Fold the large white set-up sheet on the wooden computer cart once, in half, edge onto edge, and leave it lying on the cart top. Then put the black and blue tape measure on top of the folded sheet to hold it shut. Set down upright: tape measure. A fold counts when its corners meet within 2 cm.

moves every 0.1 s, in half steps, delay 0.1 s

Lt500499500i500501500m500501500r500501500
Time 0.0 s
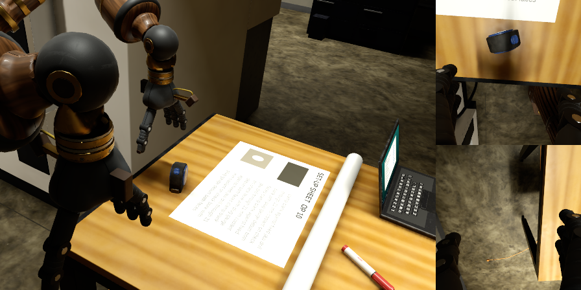C532 R470598342500600500547500588126t500425645i523574647m500574647r477574647e386561348 L475631465500600500453500412126t500576645i523426647m500426647r477426647e410546515

L500500500499494502500t500491500i500509500m500509500r500509500
L503500499498488504500t500488500i500512500m500512500r500512500
L507502499498480506500t500489500i500511500m500511500r500511500
L509504499497470507500t500491500i500511500m500511500r500511500
L509506499496466509500t500493500i500511500m500511500r500511500
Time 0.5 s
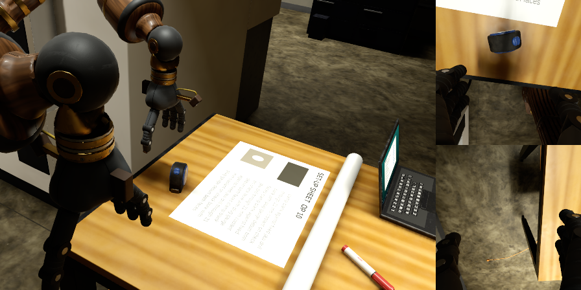C532 R470598342500600500547500588126t500425645i523574647m500574647r477574647e387561348 L476631465496600498467497406105t500563645i523440647m500440647r477440647e412545512

L509504499493466510500t500494500i500511500m500511500r500511500
R497498501 L509504499493466510500t500494500i500511500m500511500r500511500
L508504501496466509500t500493499i500511500m500511500r500511500
L506506500496466509500t500492499i500511500m500511500r500511500
L507504499496466509500t500491500i500504500m500504500r500504500
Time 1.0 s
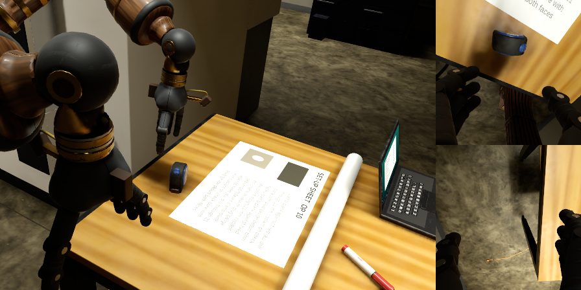C532 R469598342500600500547500588126t500425645i523574647m500574647r477574647e386560348 L478633464488599490500490400078t500553645i523457647m500457647r477457647e415545509

L509504499496466509500t500490500i500505500m500505500r500505500
L509504499494466508500t500490500i500504500m500504500r500504500
L509506499493466510500t500490500
L508506501495466511500t500494499i500505499m500505499r500505499
L508504501496466509500t500498500i500501500m500501500r500501500
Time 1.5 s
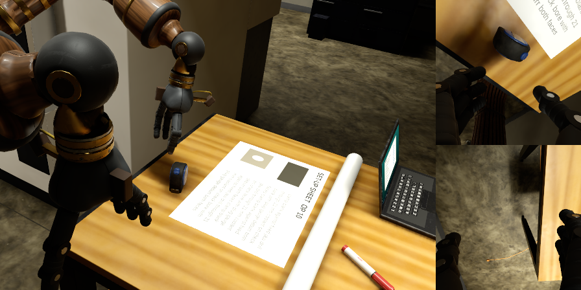C532 R469598342500600500547500588126t500425645i523574647m500574647r477574647e386560348 L481634464483597481533487406060t500541645i523463647m500463647r477463647e417548508

L507504499496466509500t500494499i500503499m500503499r500503499
L507504499496466509500t500498500i500499500m500499500r500499500
L509506499496466509500t500499500
L508506501494466508500
L506506500494466508500
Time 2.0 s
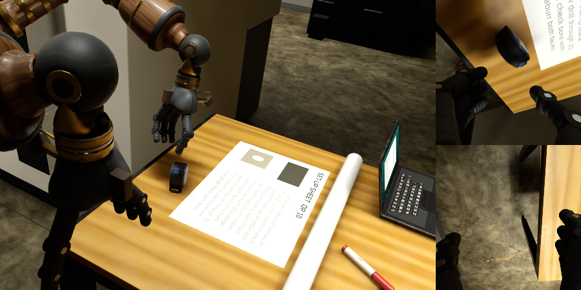C532 R469598342500600500547500588126t500425645i523574647m500574647r477574647e386560348 L483636464483594472562488423057t500538645i523464646m500464646r477464646e418551510

L508504501496466509500
L509504499495466511500
L507504499495466511500
L507506499496466509500
L507504499494466508500
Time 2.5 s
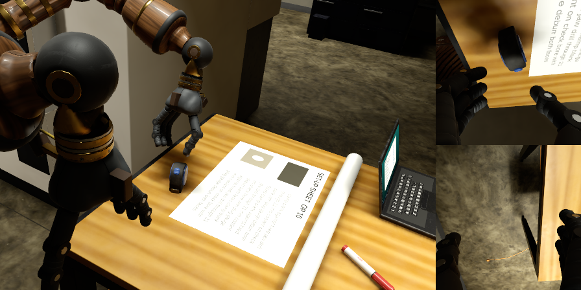C532 R469598342500600500547500588126t500425645i523574647m500574647r477574647e386560348 L485638463484591462585493447057t500538645i523464646m500464646r477464646e419554512

L506504500494466508500
L508504501496466509500
L507506499496466509500
L505504498496472509500
L504502500498478506500
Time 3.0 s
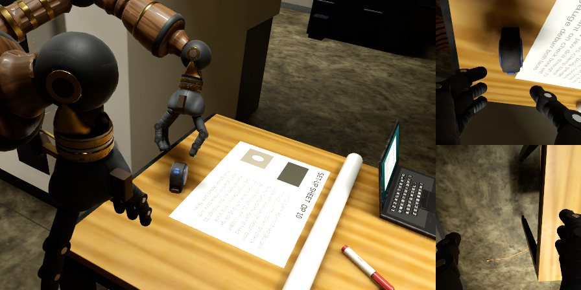C532 R469598342500600500547500588126t500425645i523574647m500574647r477574647e386560348 L487639463490588454597499476057t500538645i523464646m500464646r477464646e417559517

L502502501498486504500
hold
hold
L500500500
L500510500
L498520499
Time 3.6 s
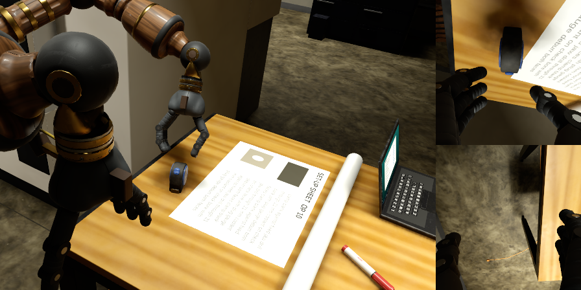C532 R469598342500600500547500588126t500425645i523574647m500574647r477574647e386560348 L488640463491588453598501482057t500538645i523464646m500464646r477464646e417560517

L497530501
L497538501
L498538499
L498536499
L500534500
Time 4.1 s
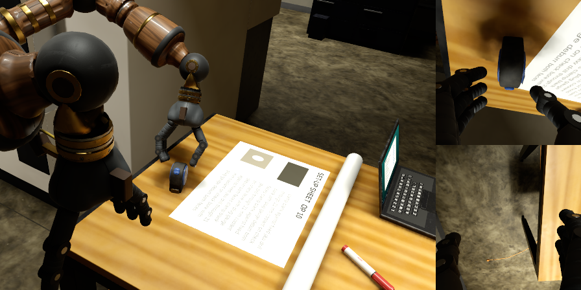C532 R469598342500600500547500588126t500425645i523574647m500574647r477574647e386560348 L488649463491588453598501482057t500538645i523464646m500464646r477464646e419562516

L500534500
L500526500
L500518500
hold
hold
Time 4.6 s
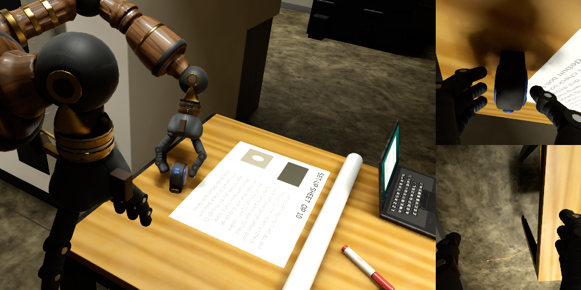C532 R469598342500600500547500588126t500425645i523574647m500574647r477574647e386560348 L488656463491588453598501482057t500538645i523464646m500464646r477464646e422563514

hold
hold
Lt500496500i500504500m500504500r500504500
Lt500495500i500505500m500505500r500505500
Lt500495500
Lt500495500i500505500m500505500r500505500
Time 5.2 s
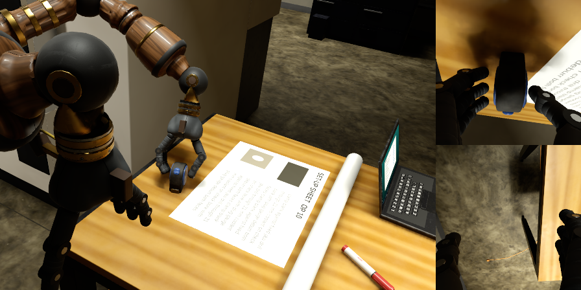C532 R469598342500600500547500588126t500425645i523574647m500574647r477574647e386560348 L488656463491588453598500482050t500535645i523467646m500467646r477467646e422563514

Lt500495500i500505500m500505500r500505500
Lt500495500i500505500m500505500r500505500
Lt500495500i500505500m500505500r500505500
Lt500495500i500505500m500505500r500505500
Lt500495500i500505500m500505500r500505500
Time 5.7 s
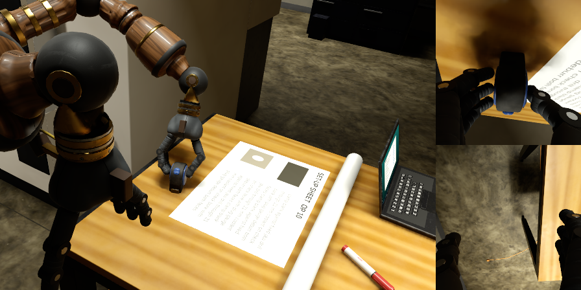C532 R469598342500600500547500588126t500425645i523574647m500574647r477574647e386560348 L488656463491588453598500482037t500529645i523474646m500474646r477474646e422563514

Lt500495500i500505500m500505500r500505500
Lt500495500i500505500m500505500r500505500
Lt500500499i500505500m500505500r500505500
Lt500498499i500501500m500501500r500501500
Lt500491497i500503499m500503499r500503499
L500500500t500482495i500506498m500506498r500505498
Lt500479493i500509497m500509497r500509497
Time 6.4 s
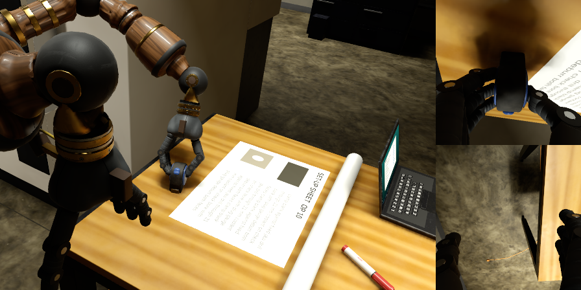C532 R469598342500600500547500588126t500425645i523574647m500574647r477574647e386560348 L488656463491588453598500482028t500525645i523479647m500479647r477479647e422563514

hold
Li500510497m500510497r500510497
Lt500481493
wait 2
L498484499
L496470498
L489456489
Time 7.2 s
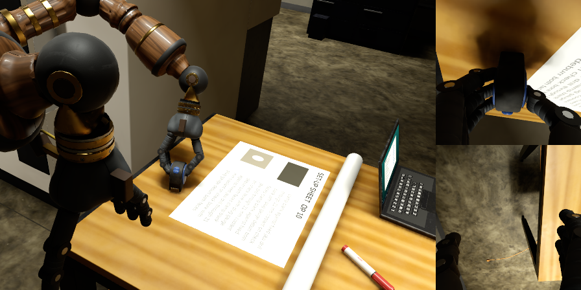C532 R470598342500600500547500588126t500425645i523574647m500574647r477574647e386560348 L488654463491588453598500482027t500524645i523479647m500479647r477479646e420563516

R498498499 L477450477
L460464457
L443486439
L437496432
L437498432
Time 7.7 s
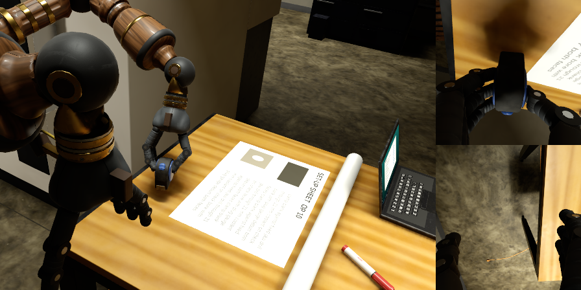C532 R470598342500600500547500588126t500425645i523574647m500574647r477574647e386561348 L476647450491588453598500482027t500524645i523479647m500479647r477479646e415563521

L437498434
L436496432
L436496432
L437498432
L437498432
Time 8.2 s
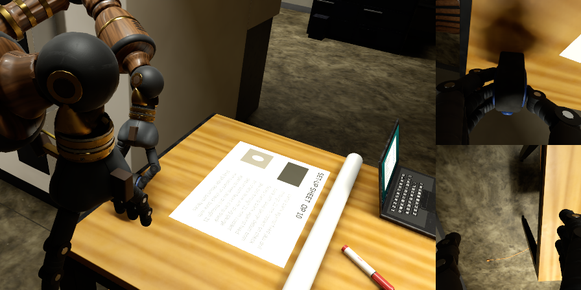C532 R470598342500600500547500588126t500425645i523574647m500574647r477574647e386561348 L459647431491588453598500482027t500524645i523479647m500479647r477479646e415554515

L437498432
L441502438
L449510446
L470524468498500499500
L489532489
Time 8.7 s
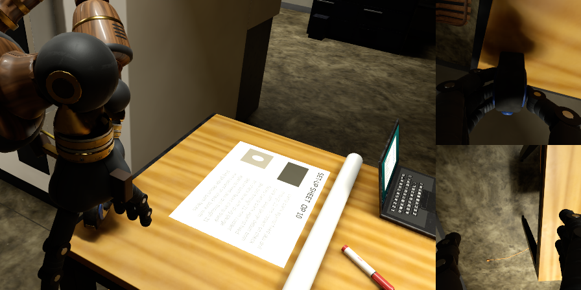C532 R469598342500600500547500588126t500425645i523574647m500574647r477574647e386561348 L445650416491588454598500482027t500524645i523479647m500479647r477479646e419538496

L498530499
L501520503
L500508500
hold
hold
